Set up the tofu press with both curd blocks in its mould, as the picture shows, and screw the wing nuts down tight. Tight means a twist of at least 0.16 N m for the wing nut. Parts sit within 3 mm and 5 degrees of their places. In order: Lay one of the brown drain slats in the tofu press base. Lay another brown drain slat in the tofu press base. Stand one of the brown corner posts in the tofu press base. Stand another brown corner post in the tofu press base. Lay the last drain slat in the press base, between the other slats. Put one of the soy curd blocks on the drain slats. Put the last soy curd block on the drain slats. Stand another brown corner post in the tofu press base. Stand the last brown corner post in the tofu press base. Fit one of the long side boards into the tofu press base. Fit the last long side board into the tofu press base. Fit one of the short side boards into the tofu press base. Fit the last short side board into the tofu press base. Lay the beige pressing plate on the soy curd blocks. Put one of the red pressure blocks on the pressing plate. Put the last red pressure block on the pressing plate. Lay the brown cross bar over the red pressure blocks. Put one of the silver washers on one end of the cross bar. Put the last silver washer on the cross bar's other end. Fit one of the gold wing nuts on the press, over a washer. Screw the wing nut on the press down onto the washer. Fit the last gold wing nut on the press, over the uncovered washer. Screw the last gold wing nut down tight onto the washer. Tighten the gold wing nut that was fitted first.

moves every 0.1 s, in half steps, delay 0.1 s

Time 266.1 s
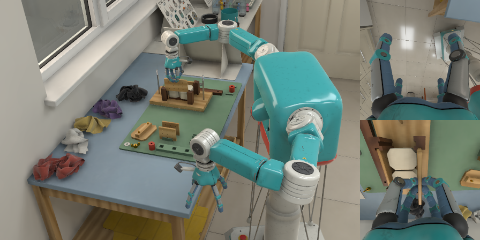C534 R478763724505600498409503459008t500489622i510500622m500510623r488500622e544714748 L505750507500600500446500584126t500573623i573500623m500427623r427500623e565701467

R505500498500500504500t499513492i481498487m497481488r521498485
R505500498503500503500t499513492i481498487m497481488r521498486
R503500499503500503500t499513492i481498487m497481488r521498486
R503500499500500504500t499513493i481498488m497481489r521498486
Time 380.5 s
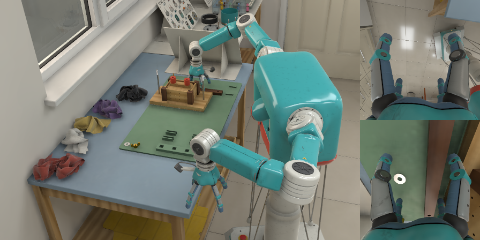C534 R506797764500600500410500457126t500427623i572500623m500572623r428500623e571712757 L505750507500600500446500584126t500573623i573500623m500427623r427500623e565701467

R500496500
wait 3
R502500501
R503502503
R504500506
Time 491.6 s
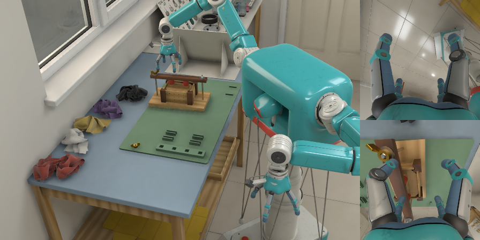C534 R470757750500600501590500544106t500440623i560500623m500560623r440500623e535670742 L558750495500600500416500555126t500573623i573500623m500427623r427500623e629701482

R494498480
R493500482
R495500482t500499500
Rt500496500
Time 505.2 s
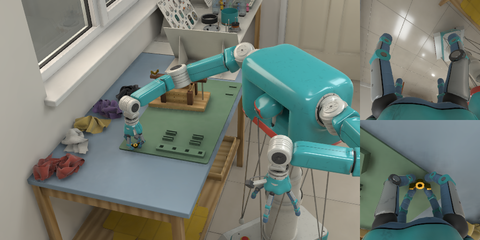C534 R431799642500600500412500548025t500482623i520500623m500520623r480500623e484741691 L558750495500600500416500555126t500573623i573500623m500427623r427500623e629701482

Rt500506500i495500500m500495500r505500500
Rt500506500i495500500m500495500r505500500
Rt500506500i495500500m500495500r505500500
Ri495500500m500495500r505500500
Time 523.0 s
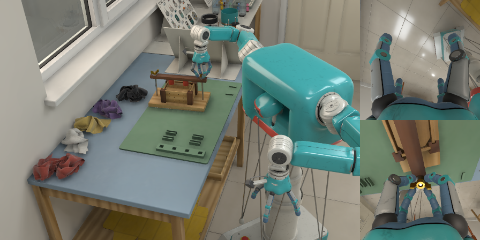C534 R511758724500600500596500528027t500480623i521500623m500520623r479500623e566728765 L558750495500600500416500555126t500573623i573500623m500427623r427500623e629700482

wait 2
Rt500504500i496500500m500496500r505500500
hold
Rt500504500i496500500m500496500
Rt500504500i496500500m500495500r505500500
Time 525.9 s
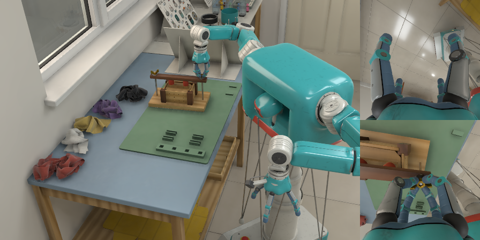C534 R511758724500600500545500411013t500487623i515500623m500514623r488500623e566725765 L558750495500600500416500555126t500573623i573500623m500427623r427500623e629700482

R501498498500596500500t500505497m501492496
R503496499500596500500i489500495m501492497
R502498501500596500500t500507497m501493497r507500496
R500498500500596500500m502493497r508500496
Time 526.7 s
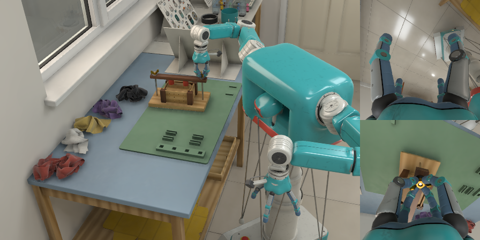C534 R511758724500600500417500444013t500487623i514500623m500513622r488500622e568722766 L558750495500600500416500555126t500573623i573500623m500427623r427500623e629701482

R503498499500596500500m502493497e506488501
R503498497500596500500m502493497
R503498497500596500500m502492497
R502498496500596500500m502492497
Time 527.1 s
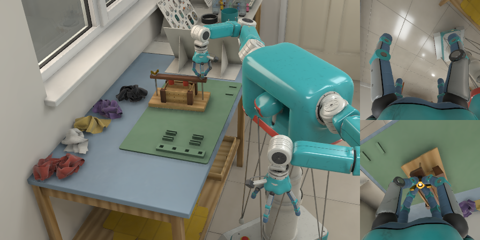C534 R511758724500600500401500513013t500487623i514500623m500513623r488500623e569720766 L558750495500600500416500555126t500573623i573500623m500427623r427500623e629700482

R502498496500596500500m502492497e496516498
R501498498500596500500m502492496
R501498498500596500500m501492496
R501498498500596500500m501492496
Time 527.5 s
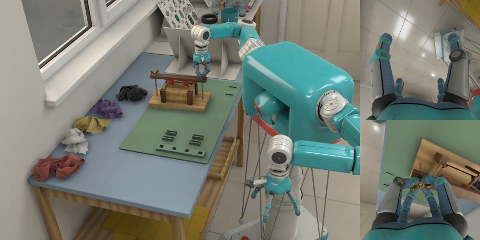C534 R511758724500600500435500576013t500487623i514500623m500513623r488500623e568721766 L558750495500600500416500555126t500573623i573500623m500427623r427500623e629699482

R501498498500596500500m501492496
R501498498500596500500m501492496
R501498498500596500500m501492497
R501500498500598500500i491499496m501492497r509499496
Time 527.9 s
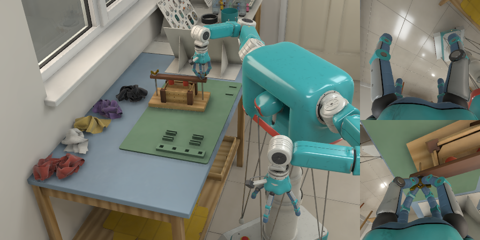C534 R511758724501600500501500600013t500487623i514500623m500513623r488500623e568720766 L558750495500600500416500555126t500573623i573500623m500427623r427500623e629699482

R501500498500590500500i491499496m501492497r509499496
R501500498500556500500i491499496m501492496r509499496
R500500500500520500500m501492496r508499496
Rm501492496r508499496
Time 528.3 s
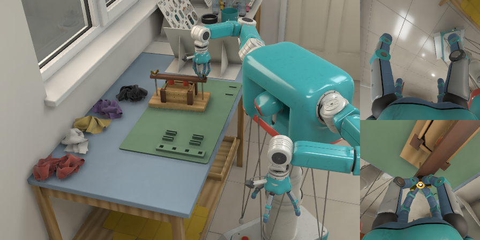C534 R511758724500600500543500590012t500487623i514500623m500513623r488500623e569719766 L558750495500600500416500555126t500573623i573500623m500427623r427500623e629699482

Rt500506496i491499495m501492496r508499496
Rt500505497i493499497m501494497r506499497
R501498498t500502499i498500499m500498499r502500499
R499496497t500499500i501500500m500501500r499500500
Rt500498500i502500500m500502500r498500500
R498494499500492500500t500496500i503500500m500503500r497500500
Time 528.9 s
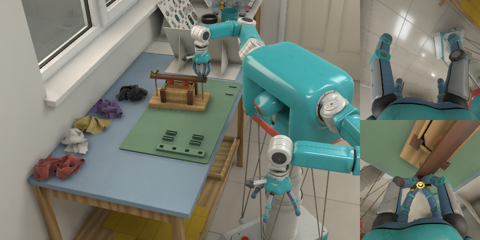C534 R511758724501600500544500590016t500486623i516500623m500515623r487500623e568719766 L558750495500600500416500555126t500573623i573500623m500427623r427500623e629699482

R498494499500454500500t500496500i504500500m500504500r495500500
R500496500499412502500t500488500i512500500m500512500r486500500
R502498501500394500500t500481501i519500500m500519500r478500500
R502498501500390500500i516500500m500516500r482500500
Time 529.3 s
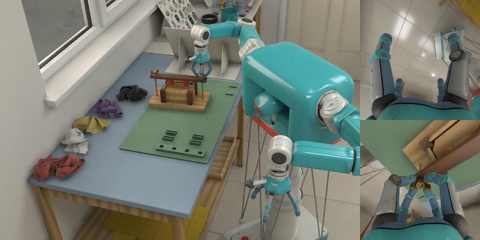C534 R511758724500600500491500600038t500474623i525500623m500525623r475500623e568721766 L558750495500600500416500555126t500573623i573500623m500427623r427500623e629699482

R500496500500390500500r489500500
R500496500500390500500
R500496500500390500500m500502500
R501496503500392500500
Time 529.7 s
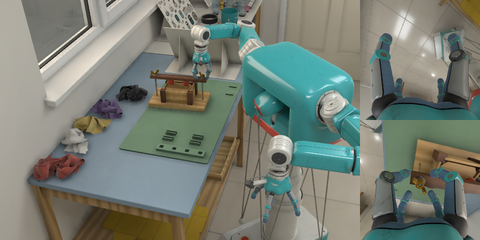C534 R511758724500600500420500560057t500464624i535500623m500535623r464500623e567723766 L558750495500600500416500555126t500573623i573500623m500427623r427500623e629699482

R502496501500390500500
R503496499500390500500e500502500
R502496501500390500500
R502496501500390500500
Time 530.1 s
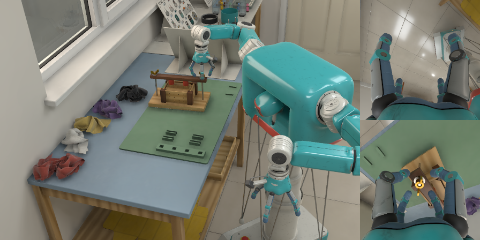C534 R511758724500600500402500482057t500464624i536500623m500535623r464500623e567724765 L558750495500600500416500555126t500573623i573500623m500427623r427500623e629700482

R500498500500390500500
R500498500500390500500
R500498500500390500500
R502498501500392500500
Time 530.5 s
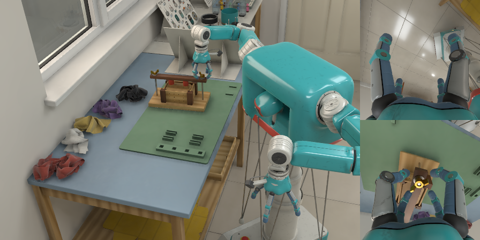C534 R511758724500600500446500416057t500464624i536500623m500535623r464500623e567726765 L558750495500600500416500555126t500573623i573500623m500427623r427500623e629700482

R501498503500392500500
R500498500500390500500e500502500
R500496500500390500500e505476504
R500496500500390500500e507472505
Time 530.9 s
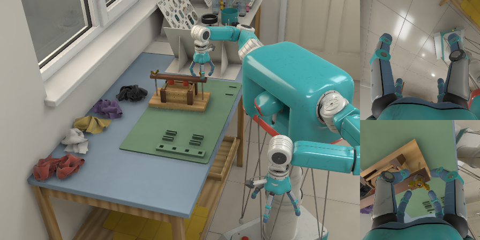C534 R511758724500600500526500403058t500464624i536500623m500535623r464500623e567725765 L558750495500600500416500555126t500573623i573500623m500427623r427500623e629700482

R502496501500390500500
R499496502499390502500
R502498501500392500500
R502498501500400500500
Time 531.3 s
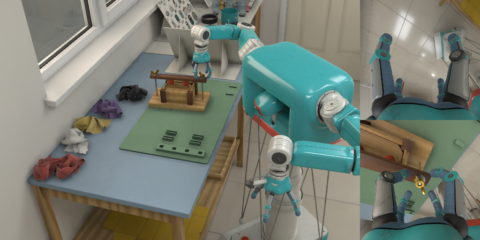C534 R511758724500600500588499453058t500464624i536500623m500535623r464500623e567726765 L558750495500600500416500555126t500573623i573500623m500427623r427500623e629699482

R500496500500436500500
hold
R500498500500496500500
hold
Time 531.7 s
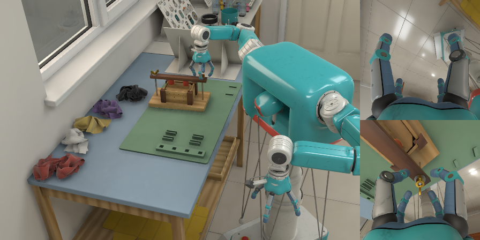C534 R511758724501600500598499480058t500464624i536500623m500535623r464500623e566726765 L558750495500600500416500555126t500573623i573500623m500427623r427500623e629699482

hold
R502496501t500505499i496500500m500496500r504500500
Rt500513499i488500500m500488500r512500500
Rt500513500m500488500
Rt500510500i488500500m500488500r512500500
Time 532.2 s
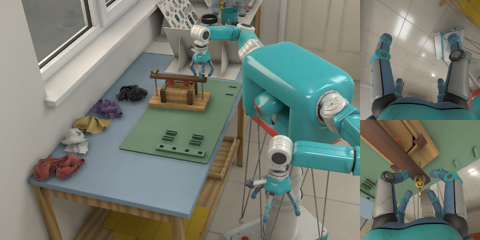C534 R511758724501600500598499480044t500472623i530500623m500529623r470500623e567726765 L558750495500600500416500555126t500573623i573500623m500427623r427500623e629699482

Rt500502499i495500499m500495499r504500499
Rt500506498i490500497m500490497r510500497
Rt500501500i499500500m500499500r501500500
Rt500504500i495500499m500495499r505500499
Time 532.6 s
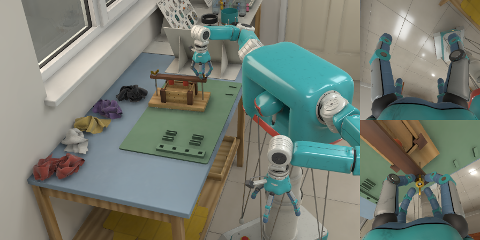C534 R511758724501600500598499480026t500480622i519500622m500519622r480500622e567726765 L558750495500600500416500555126t500573623i573500623m500427623r427500623e629699482

Rt500499501i501500501m500502501r499500501
Rt500502499i497500499m500497499r503500499
Rt500499501i502500501m500502501r499500501
R503498499
R503498499500508500500
R502498501500546500500t500499500r499500501
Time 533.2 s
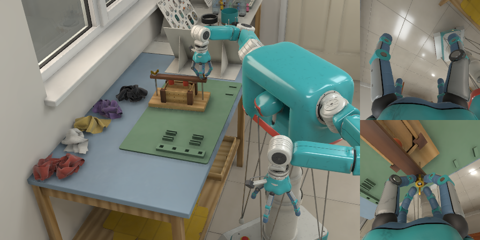C534 R512758724501600500597499478026t500480623i520500623m500520623r481500623e567726765 L558750495500600500416500555126t500573623i573500623m500427623r427500623e629699482

R500498500500586500500
R500498500500606500500
R502496501500610500500e506486502
R502496501500610500500
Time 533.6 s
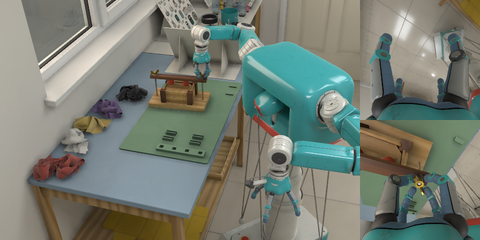C534 R512758724500600499558499419027t500479623i520500623m500520623r480500623e568725765 L558750495500600500416500555126t500573623i573500623m500427623r427500623e629700482

R502498501500610500500
R502498501500610500500
R502498501500610500500
R500496500500610500500
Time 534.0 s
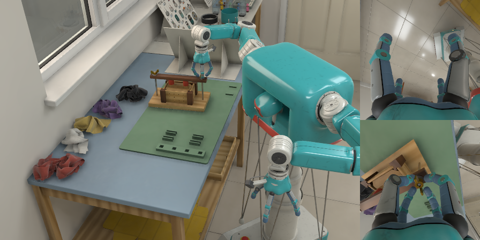C534 R512758724500600500479500402027t500480623i520500623m500520623r480500623e568723766 L558750495500600500416500555126t500573623i573500623m500427623r427500623e629700482

R500496500500610500500
R502496501500610500500
R503496499500610500500
R501496498500608500500
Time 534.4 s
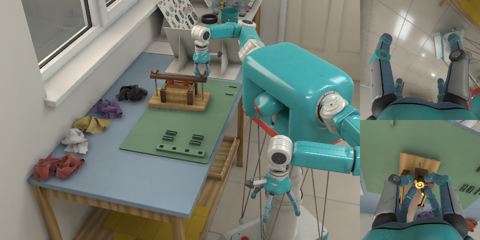C534 R511758724500600500414500449027t500480623i520500623m500520623r480500623e568721766 L558750495500600500416500555126t500573623i573500623m500427623r427500623e629700482

R501496498500610500500
R501496498498610499500e504486502
R503496499500610500500
R503496499500610500500
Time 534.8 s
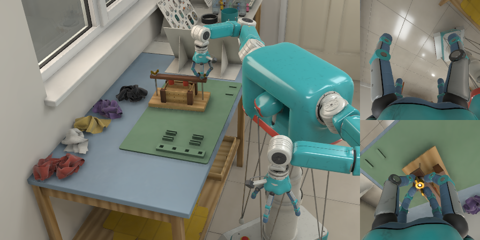C534 R512758724500600500404500528027t500480623i520500623m500520623r480500623e569719766 L558750495500600500416500555126t500573623i573500623m500427623r427500623e629700482

R500496500499610502500t500501500
R499498502500610500500e496520498
R502498501500610500500
R502498501500610500500
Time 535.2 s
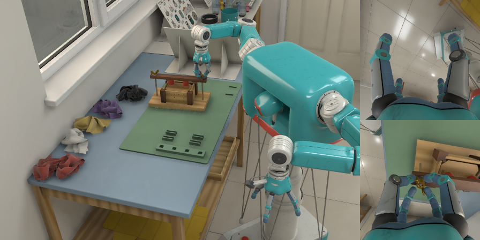C534 R511758724500600500455500590027t500480623i520500623m500521623r480500623e568721766 L558750495500600500416500555126t500573623i573500623m500427623r427500623e629699482

R502498501500610500500m500499500
R500496500500610500500t500499500
R500496500500604500500
R503496499500564500500
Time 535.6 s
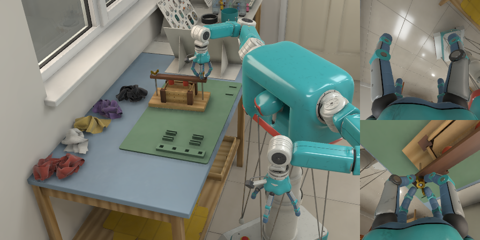C534 R511758724500600500534500594027t500480623i520500623m500521623r480500623e568719766 L558750495500600500416500555126t500573623i573500623m500427623r427500623e629699482

R503496499500522500500
R503496499500504500500
hold
Rm500499499
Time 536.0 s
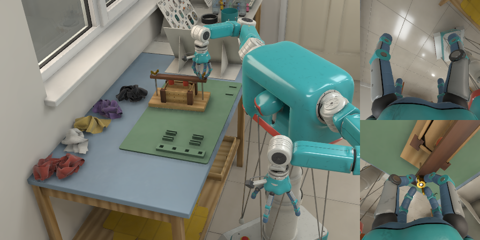C534 R511758724500600500543500590028t500479623i520500623m500521623r480500623e568719766 L558750495500600500416500555126t500573623i573500623m500427623r427500623e629699482

Rt500496500i505500500m500503499r496500500
Rt500488500i513500500m500513499r487500500
Rt500486500i515500500m500519499r485500500
R500498500m500518500
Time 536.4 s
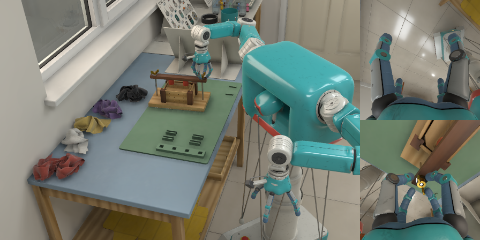C534 R511758724500600500543500590047t500470623i529500623m500530623r471500624e568719766 L558750495500600500416500555126t500573623i573500623m500427623r427500623e629699482

Rm500507501
Rt500498500m500500501
hold
Rm500498500
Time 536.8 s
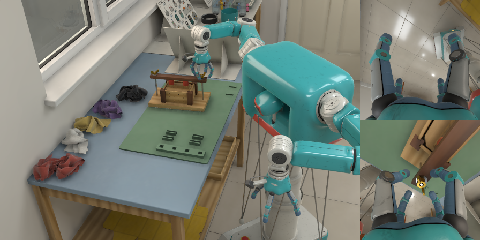C534 R511758724500600500543500590059t500465623i536500623m500537623r464500623e568719766 L558750495500600500416500555126t500573623i573500623m500427623r427500623e629699482

R500496500500492500500
R499496502500454500500
R501498503500414500500
R502498501500394500500
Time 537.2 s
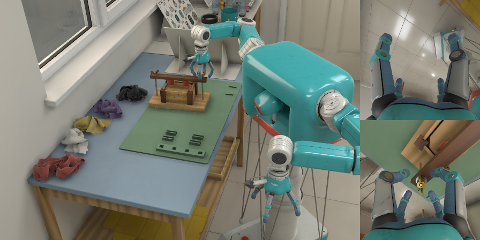C534 R511758724500600500511500599058t500464623i536500623m500536623r464500623e568720766 L558750495500600500416500555126t500573623i573500623m500427623r427500623e629699482

R502498501500390500500
R500496500500390500500
R500496500500390500500
R502496501500392500500
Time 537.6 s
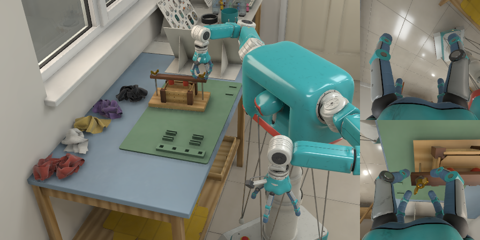C534 R511758724500600500434500576058t500464623i536500623m500536623r464500623e568722766 L558750495500600500416500555126t500573623i573500623m500427623r427500623e629699482

R502496501500390500500
R500496500500390500500
R500498500500390500500
R500498500500390500500
